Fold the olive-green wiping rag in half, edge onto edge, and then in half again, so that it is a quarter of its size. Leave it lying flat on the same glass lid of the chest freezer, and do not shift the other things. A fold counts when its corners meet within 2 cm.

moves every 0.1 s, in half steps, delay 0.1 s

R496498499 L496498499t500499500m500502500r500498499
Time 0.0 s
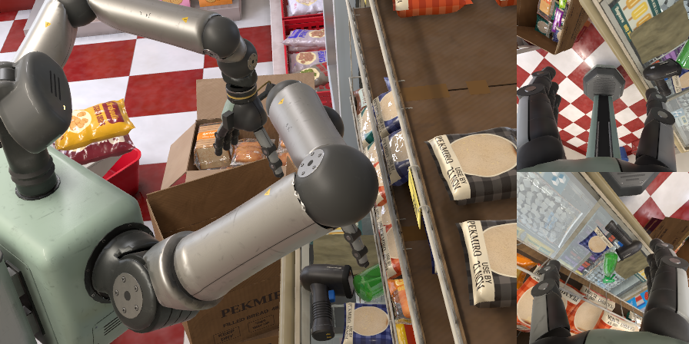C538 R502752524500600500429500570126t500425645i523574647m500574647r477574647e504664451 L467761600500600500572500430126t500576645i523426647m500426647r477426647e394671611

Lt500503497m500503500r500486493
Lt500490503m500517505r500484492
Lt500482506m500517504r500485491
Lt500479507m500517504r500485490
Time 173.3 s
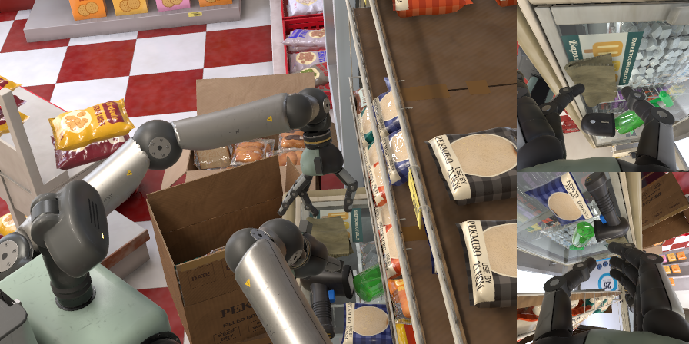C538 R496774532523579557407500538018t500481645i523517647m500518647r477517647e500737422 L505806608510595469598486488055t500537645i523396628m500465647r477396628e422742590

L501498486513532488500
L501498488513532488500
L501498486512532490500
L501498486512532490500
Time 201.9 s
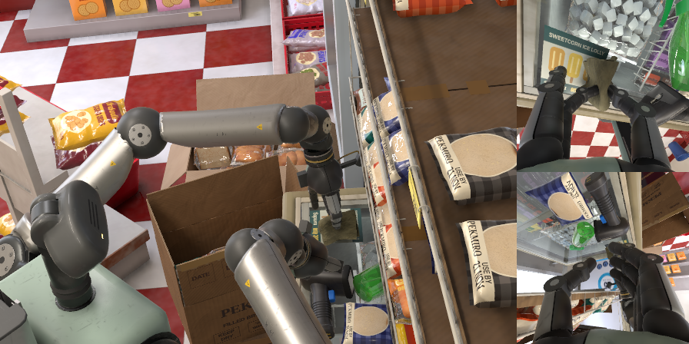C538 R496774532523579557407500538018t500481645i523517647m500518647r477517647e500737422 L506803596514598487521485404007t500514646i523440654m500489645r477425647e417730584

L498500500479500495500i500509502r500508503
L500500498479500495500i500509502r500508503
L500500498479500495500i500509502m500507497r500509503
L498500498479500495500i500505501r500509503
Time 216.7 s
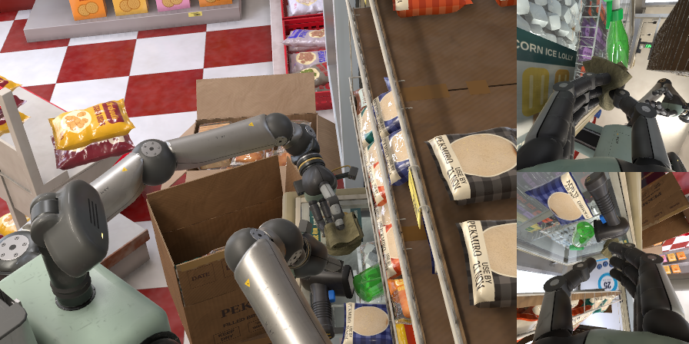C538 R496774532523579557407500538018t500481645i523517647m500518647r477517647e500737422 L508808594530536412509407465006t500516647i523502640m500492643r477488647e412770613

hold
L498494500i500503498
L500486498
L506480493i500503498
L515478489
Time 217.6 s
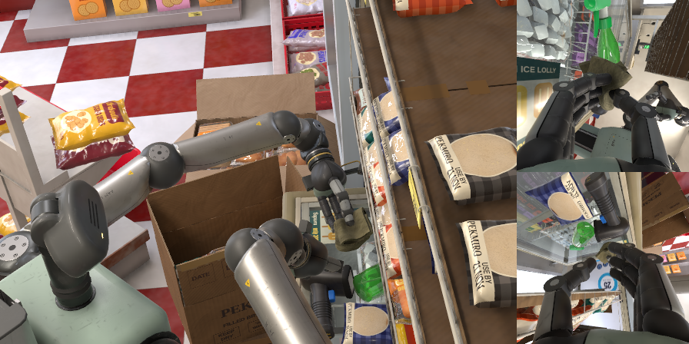C538 R496774532523579557407500538018t500481645i523517647m500518647r477517647e500737422 L514803591530536412509407465006t500516647i523503639m500492643r477488647e417769608

L510494492i500503498
hold
L498498500i500503498
hold
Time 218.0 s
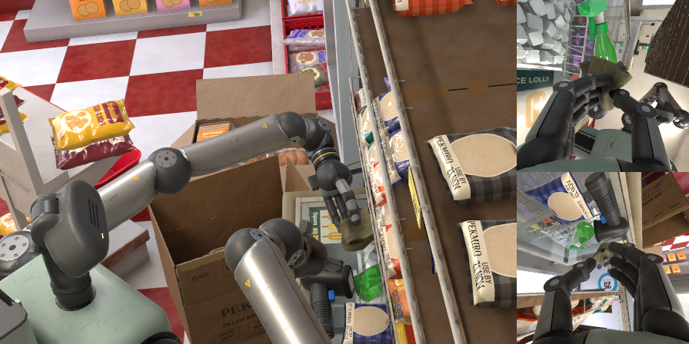C538 R496774532523579557407500538018t500481645i523517647m500518647r477517647e500737422 L516802590530536411509407465006t500516647i523503638m500492643r477488647e421770604

hold
Li500502498
hold
Lt500486494i500496503m500503501r500499500
Li500496503
Lt500486494
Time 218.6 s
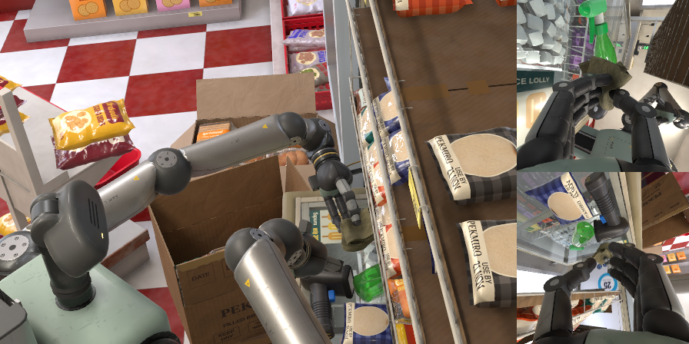C538 R496774532523579557407500538018t500481645i523517647m500518647r477517647e500737422 L517802590530536411509407465006t500516647i523503638m500492644r477488647e421770604

Lt500486493i500497502m500503500
Lt500486493i500498502m500503501
Lt500486493
Lt500486493i500499502
Lt500487492
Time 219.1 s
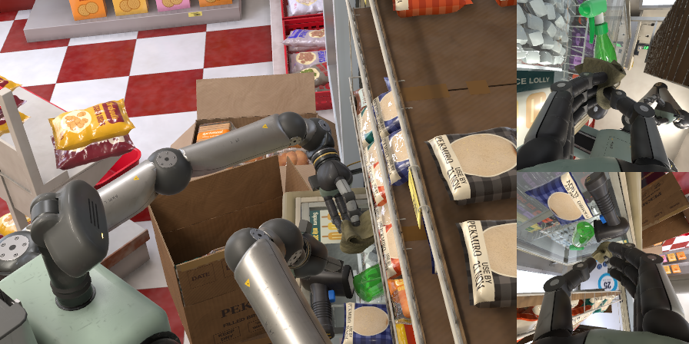C538 R496774532523579557407500538018t500481645i523517647m500518647r477517647e500737422 L517802590530536412509407465004t500508644i523497643m500486648r477487647e421770604

Lt500488493i500499501
hold
hold
Li500501500
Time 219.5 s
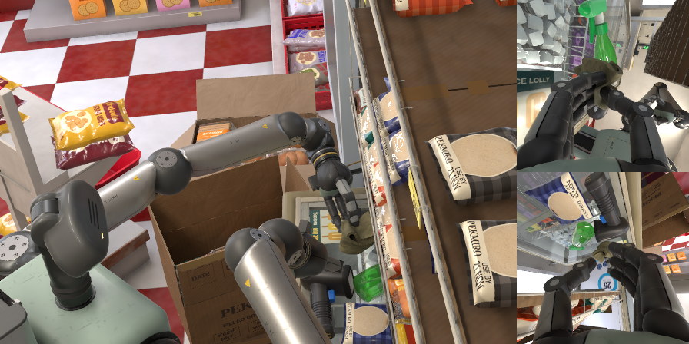C538 R496774532523579557407500538018t500481645i523517647m500518647r477517647e500737422 L517802590530536412509407465002t500504641i523495644m500484649r477487647e421770604

Lm500508498
hold
Lt500491495
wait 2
L497498495503500486500
L499498494506500475500
L499496494506500473500
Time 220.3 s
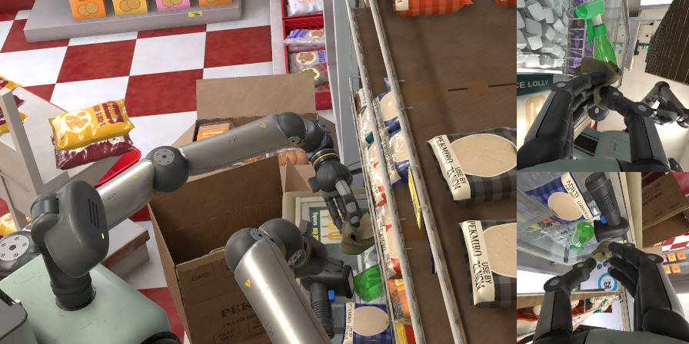C538 R496774532523579557407500538018t500481645i523517647m500518647r477517647e500737422 L517802590532535412503407464002t500503641i523495645m500483650r477486647e420770605

L500496492506500471500
L500496492506500471500m500508497
L499496494506500471500
L502498492506500471500
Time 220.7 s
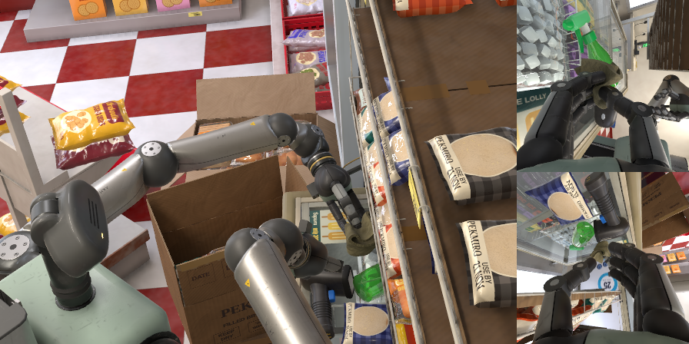C538 R496774532523579557407500538018t500481645i523517647m500518647r477517647e500737422 L518802588539532414483410459002t500502640i523495645m500483650r477486647e413771613

L502498492506498471500
L499496494506498471500
L499496494506500473500m500508498
L502496492506500473500
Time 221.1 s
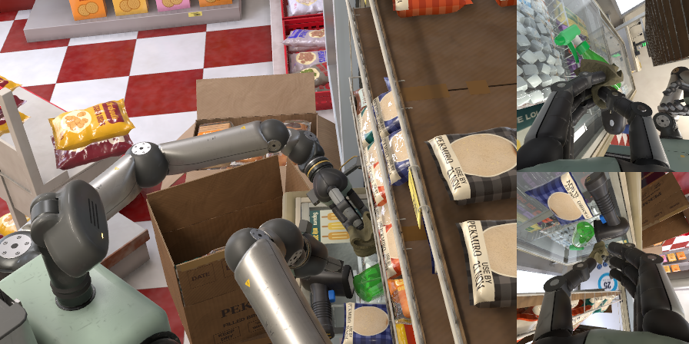C538 R496774532523579557407500538018t500481645i523517647m500518647r477517647e500737422 L519801587545528416467417455002t500501640i523495645m500482650r477486647e407775618

L502498492506500473500
L499498496504500482500
Lt500493496
hold
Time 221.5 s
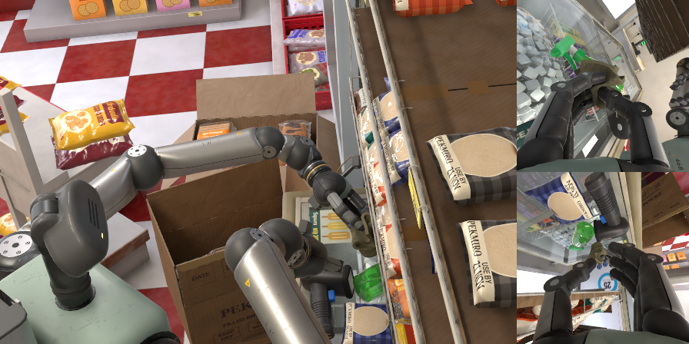C538 R496774532523579557407500538018t500481645i523517647m500518647r477517647e500737422 L520801586550524417453427451002t500501640i523495645m500482650r477486647e404779621

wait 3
L496504501
L495508505
L495508511
L495506513e498496502
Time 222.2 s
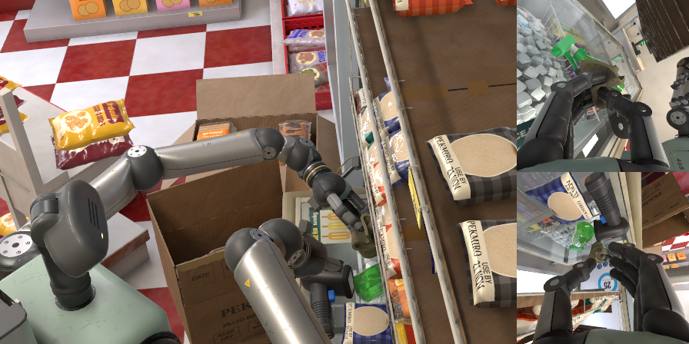C538 R496774532523579557407500538018t500481645i523517647m500518647r477517647e500737422 L519802586550524417453426451001t500501640i523495645m500482650r477486647e403779621

L493504513
L491502514
L492504517502498500500
L492506517
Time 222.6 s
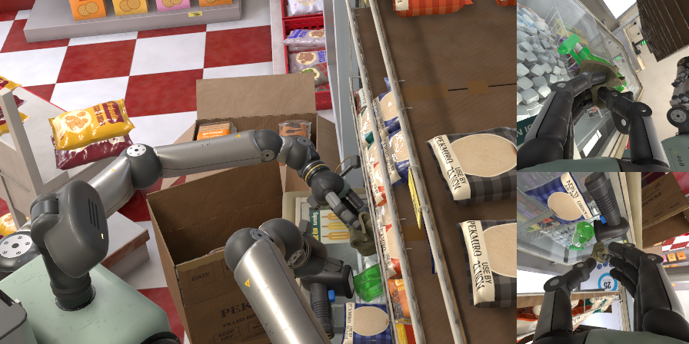C538 R496774532523579557407500538018t500481645i523517647m500518647r477517647e500737422 L519803589550524417453426451001t500501640i523495645m500482650r477486647e402778622

L493506515504498501500
L493506515504496501500
L494504511504496499500
L494502509504498499500
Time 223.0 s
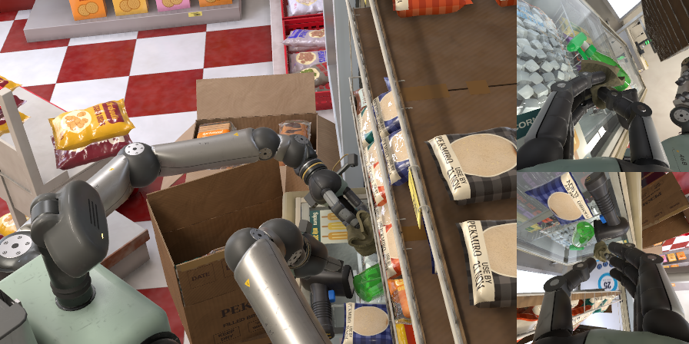C538 R496774532523579557407500538018t500481645i523517647m500518647r477517647e500737422 L518805592551526418454427449001t500501640i523495645m500482650r477486647e401778623

hold
L498498502m500508498
hold
hold
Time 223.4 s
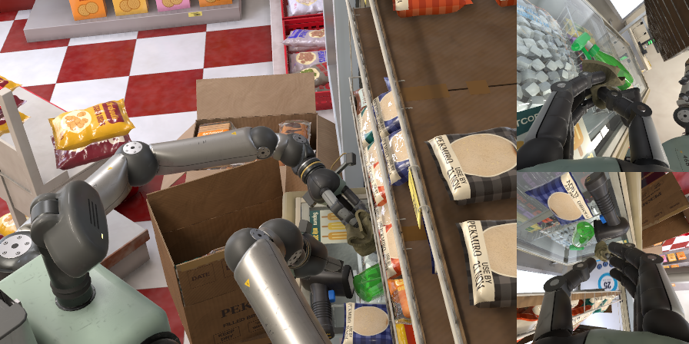C538 R496774532523579557407500538018t500481645i523517647m500518647r477517647e500737422 L517806594552528419455428447001t500500640i523495645m500481650r477486647e400777623

hold
L495500503503496503500
L495502505507494504500
L494502509509492504500
L494504509511490505500
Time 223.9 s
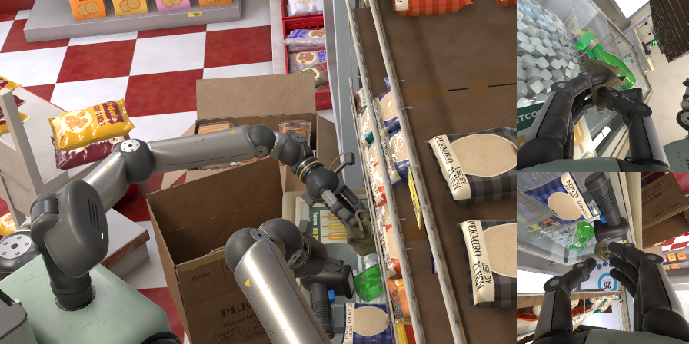C538 R496774532523579557407500538018t500481645i523517647m500518647r477517647e500737422 L517806595554531422458429443001t500500640i523495645m500481650r477486647e399776624

L494504509513490505500
L494504509513490507500
L494502507511492506500
L495500505507494504500
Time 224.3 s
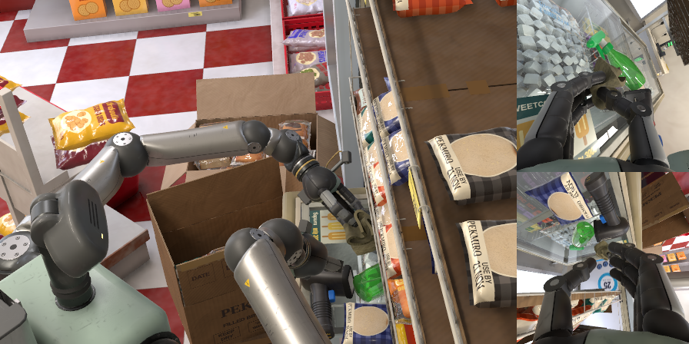C538 R496774532523579557407500538018t500481645i523517647m500518647r477517647e500737422 L516808597558541429466433434001t500500639i523495645m500481650r477486647e396772625

L495500503504496501500
hold
hold
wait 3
L493498503500500508500
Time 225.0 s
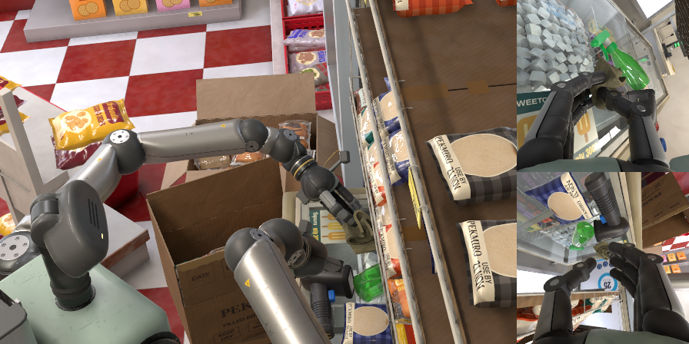C538 R496774532523579557407500538018t500481645i523517647m500518647r477517647e500737422 L516808598559543432468434431001t500500639i523495645m500481650r477486647e394771626

L489500506500498518500
L487500505499498522500
L487500505499498524500
L486500507500498527500
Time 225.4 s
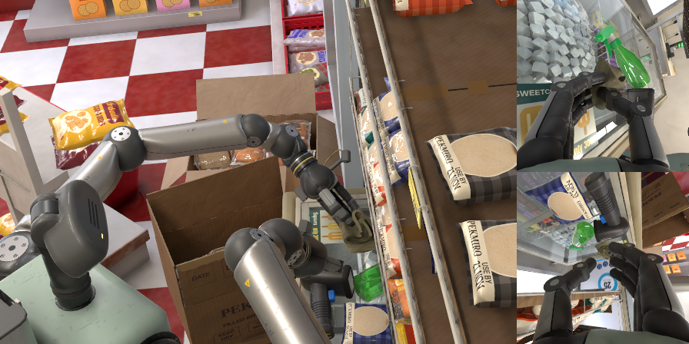C538 R496774532523579557407500538018t500481645i523517647m500518647r477517647e500737422 L514809599555549432476431432001t500500639i523495645m500481650r477486647e396767625

L484500507500498527500
L485500505498498526500
L487502505498498526500
L486502507500498527500
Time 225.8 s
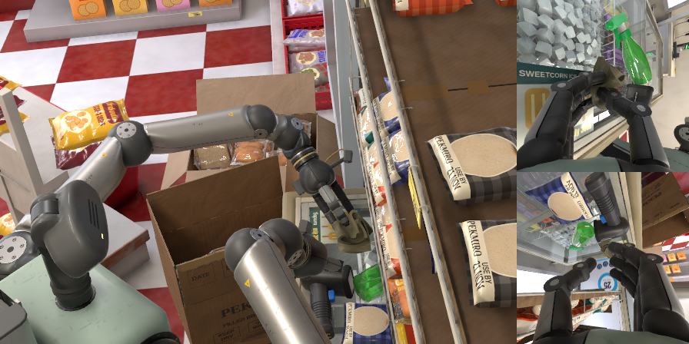C538 R496774532523579557407500538018t500481645i523517647m500518647r477517647e500737422 L512809600547557432490428432001t500500639i523495645m500481650r477486647e401762620

L485502505501500525500
L485502505501500525500
L487502505501500525500
L489500506499500522500
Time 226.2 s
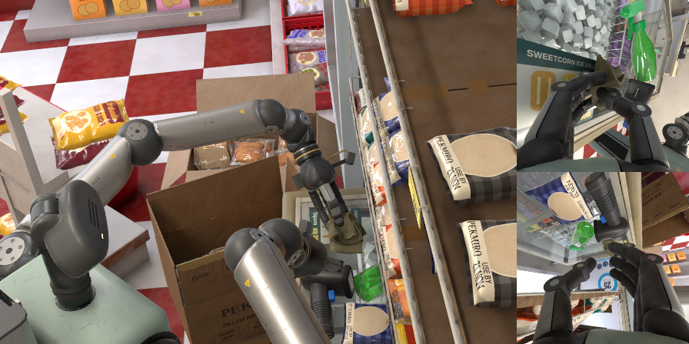C538 R496774532523579557407500538018t500481645i523517647m500518647r477517647e500737422 L509811601534565432506427432001t500500639i523495645m500481650r477486647e408757614

L489502504500500520500
L491500502
hold
hold
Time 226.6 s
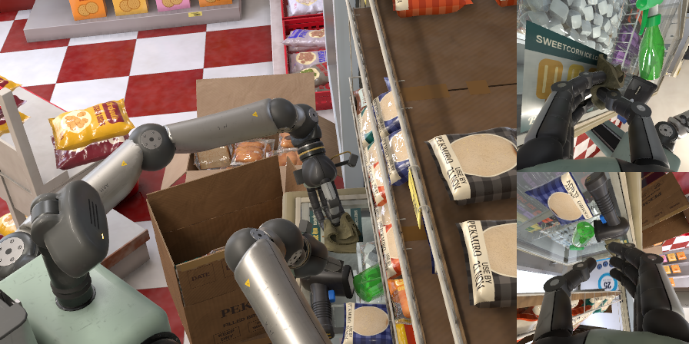C538 R496774532523579557407500538018t500481645i523517647m500518647r477517647e500737422 L507811602525569432517428433001t500499639i523495644m500481650r477486647e414756608

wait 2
Li500495501r500497500
Li500496500
Lr500497500
Li500496500r500497499
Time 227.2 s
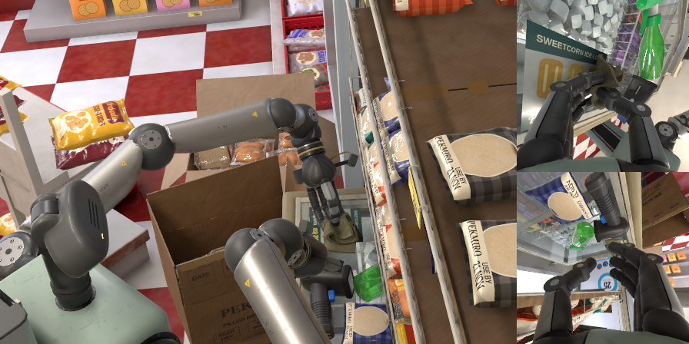C538 R496774532523579557407500538018t500481645i523517647m500518647r477517647e500737422 L507811603525569432517428433001t500499639i523493645m500481650r477484648e414756608

Li500495501m500508498r500497499
Li500495501
Li500494501
Li500495501
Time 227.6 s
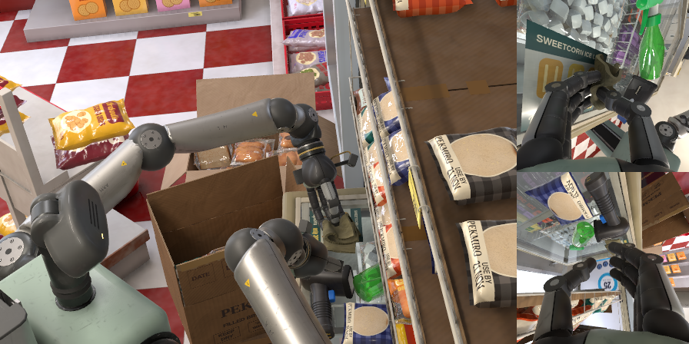C538 R496774532523579557407500538018t500481645i523517647m500518647r477517647e500737422 L507811602525569432517428433001t500499639i523488645m500481650r477481647e414756608

Li500495501
Li500494501
hold
Li500495501
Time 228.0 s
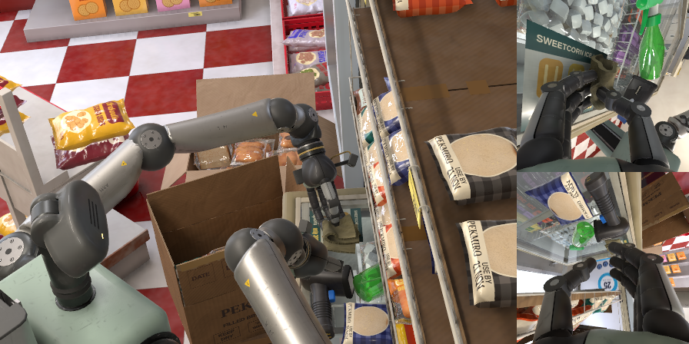C538 R496774532523579557407500538018t500481645i523517647m500518647r477517647e500737422 L507811602525569432517428433001t500499639i523483646m500481650r477480647e414756608

Li500496500
hold
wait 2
Lt500508505m500497499
Lt500510503
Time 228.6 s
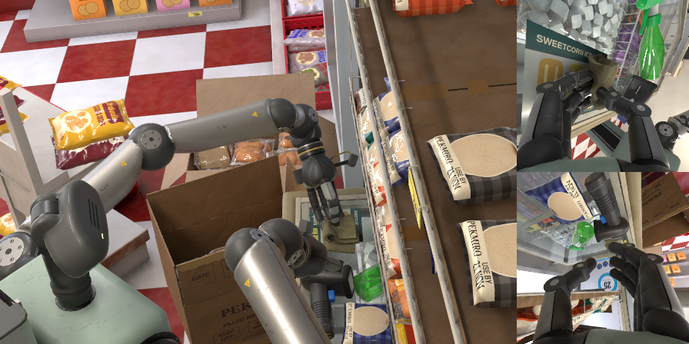C538 R496774532523579557407500538018t500481645i523517647m500518647r477517647e500737422 L507811602525569432517428433001t500499639i523477646m500481650r477480647e414756608

Lt500512505m500497499
Lt500511504m500497499
Lt500511504m500497499
Lt500512503m500497499
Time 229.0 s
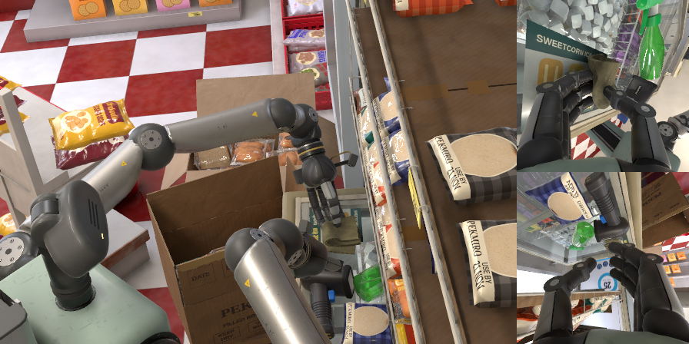C538 R496774532523579557407500538018t500481645i523517647m500518647r477517647e500737422 L507811603525569432517428433016t500511644i523477646m500477649r477480647e414756608

Lt500512503m500498499
Lt500512503m500500499
Lt500512502m500501499
Lt500512502m500502499
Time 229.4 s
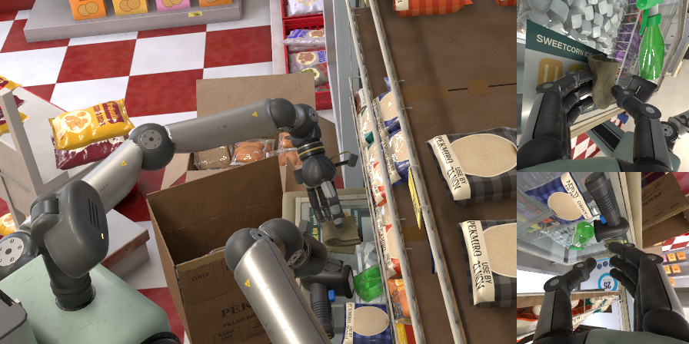C538 R496774532523579557407500538018t500481645i523517647m500518647r477517647e500737422 L507811603525569432517428433030t500523648i523477646m500476648r477480647e414756608

Lt500511501
Lt500511500
L496498501t500509499
L494498507t500509499
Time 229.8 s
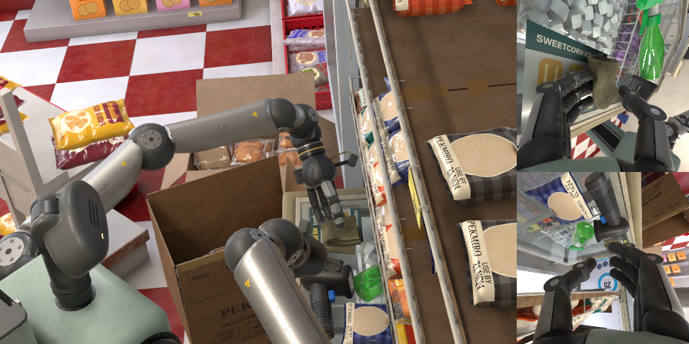C538 R496774532523579557407500538018t500481645i523517647m500518647r477517647e500737422 L507811603525569432517428433040t500535649i523477646m500477647r477480647e414756608

L493496515t500509499
L492494519504498501500t500510499
L491490523508498502500t500510499
L492480517516498501500t500509498
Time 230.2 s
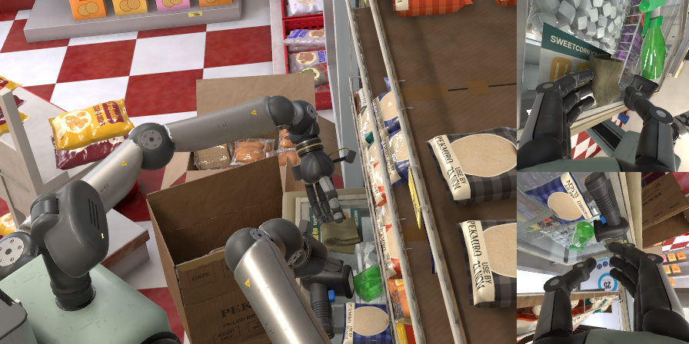C538 R496774532523579557407500538018t500481645i523517647m500518647r477517647e500737422 L506811606525571434518429431050t500545648i523477646m500477647r477480647e414756608

L492474507526498502500t500509498
L495476497533500501500t500508498
L495482493533504501500
L495488493531508501500t500504499
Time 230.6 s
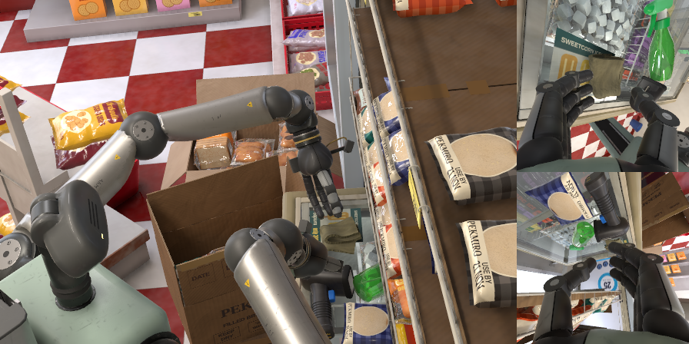C538 R496774532523579557407500538018t500481645i523517647m500518647r477517647e500737422 L505806607524582449519444419059t500554646i523477646m500477647r477480647e412747605

L494490490530508503500
L494488490530506503500
L496488489529506500500
L497492493518504500500
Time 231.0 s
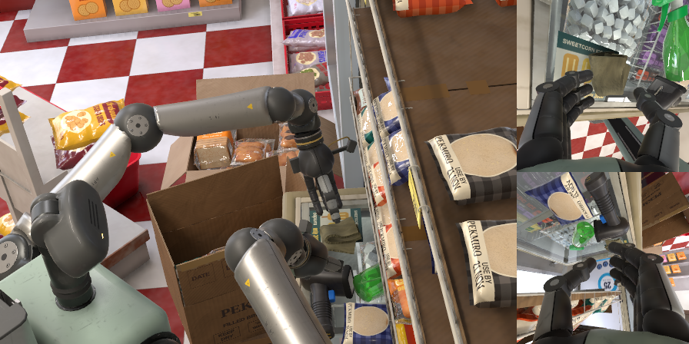C538 R496774532523579557407500538018t500481645i523517647m500518647r477517647e500737422 L505804606521592467515464408062t500557645i523477646m500477647r477480647e412738599

hold
hold
L496498501
Lt500504500i500495500m500496500r500495500
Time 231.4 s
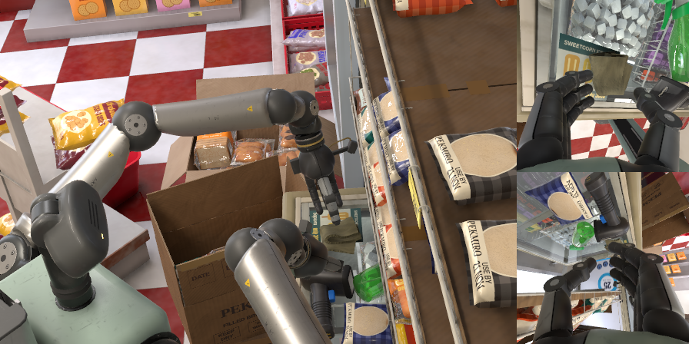C538 R496774532523579557407500538018t500481645i523517647m500518647r477517647e500737422 L505804606520594472514469406062t500557645i523477646m500477647r477480647e412735597

Lt500495503i500492502m500494501r500492502
Lr500492502
Lt500494502i500492501m500494500r500492501
Lt500498502i500494500m500495500r500492501
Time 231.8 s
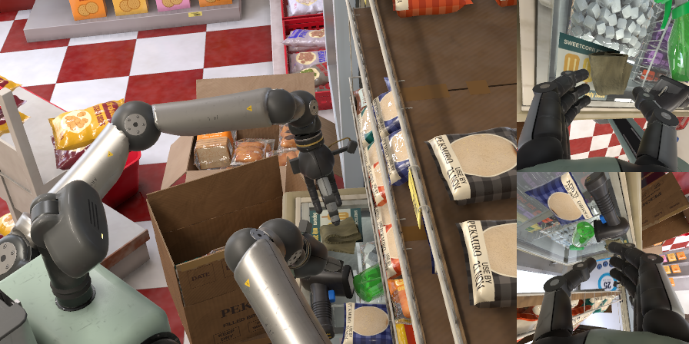C538 R496774532523579557407500538018t500481645i523517647m500518647r477517647e500737422 L505804606520594472514469406064t500554647i523470648m500472648r477473648e412735597

Li500495500m500495500r500492501
Lt500501501i500495500m500495500r500492501
Lt500502501i500495500m500495500r500492501
Lt500503500i500495499m500495499r500492500
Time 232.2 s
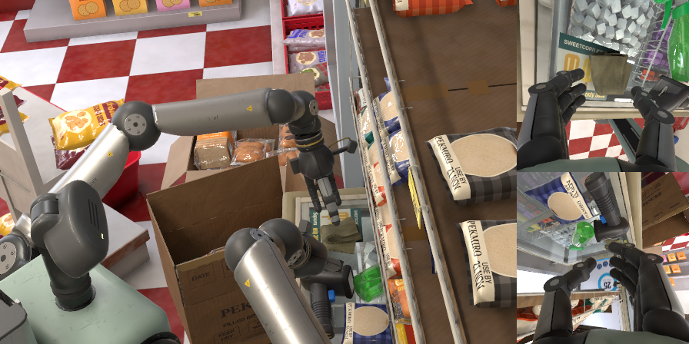C538 R496774532523579557407500538018t500481645i523517647m500518647r477517647e500737422 L505804606520594472514469406069t500554648i523464648m500467648r477464649e412735597

Lt500504500i500495499m500495499r500492500
Lt500504500i500495499m500495499r500492500
Lt500504500i500494500m500494500r500492500
Lt500504500i500495500r500492500
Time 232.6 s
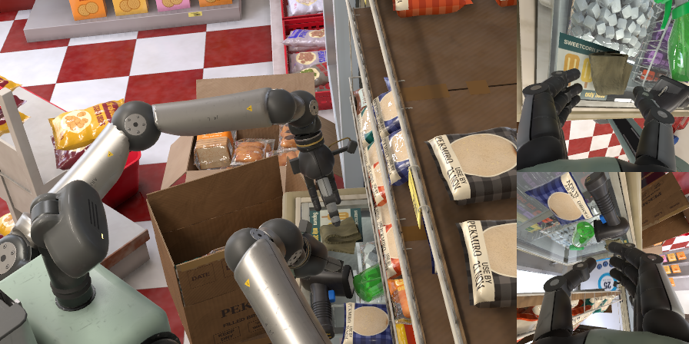C538 R496774532523579557407500538018t500481645i523517647m500518647r477517647e500737422 L505804606520594472514469406079t500558649i523459647m500461647r477455650e412735597

L498498500t500504500m500497500r500492500
L503500495508502500500t500504499i500498499r500492499
L506502489518506500500t500504500r500492499
L509502486525508499500t500504500r500492499
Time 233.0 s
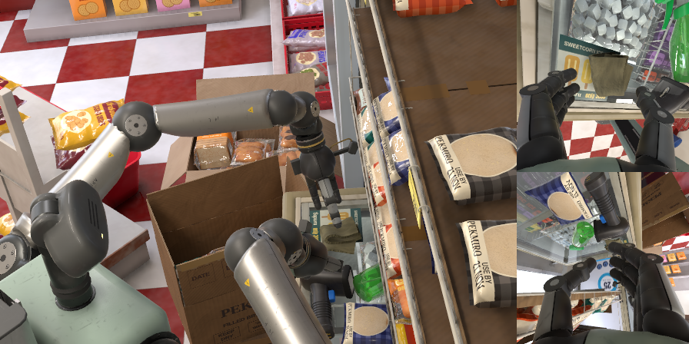C538 R496774532523579557407500538018t500481645i523517647m500518647r477517647e500737422 L506804605520595476513473405087t500562648i523455647m500457647r477446649e413734596

L510502484527508498500t500504500r500492499
L509504488527506498500t500505499r500492498
L508506490525506499500t500506498r500492498
L508512490518506500500t500506498r500492498
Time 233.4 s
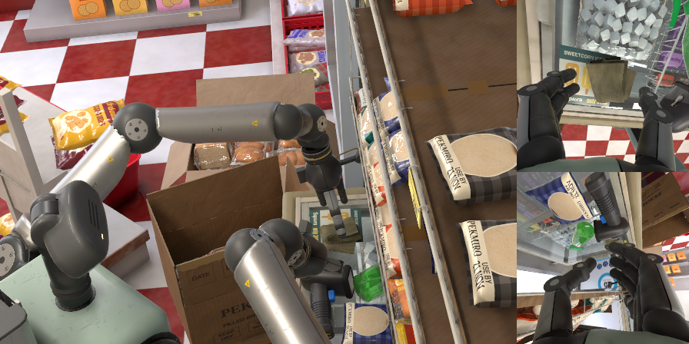C538 R496774532523579557407500538018t500481645i523517647m500518647r477517647e500737422 L508805603519598494507492401092t500567648i523454646m500457647r477437648e415730588

L508520490515504499500r500492498
L506518493508502500500r500492497
L501514496506502499500t500503499r500492497e513514497
Lr500493497e510512502
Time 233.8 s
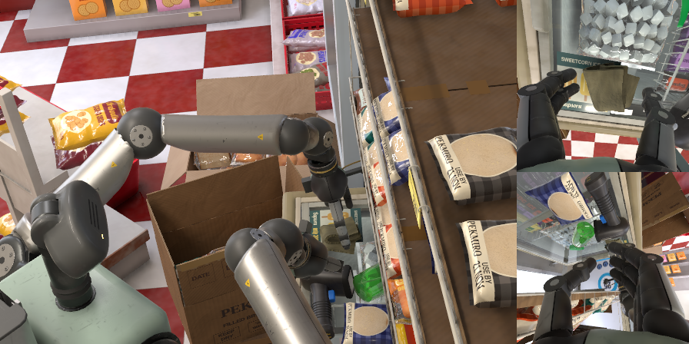C538 R496774532523579557407500538018t500481645i523517647m500518647r477517647e500737422 L510809601519598502504502400096t500571646i523454646m500457647r477428645e418731584

L498502500
L498498500t500502499r500496499
hold
hold
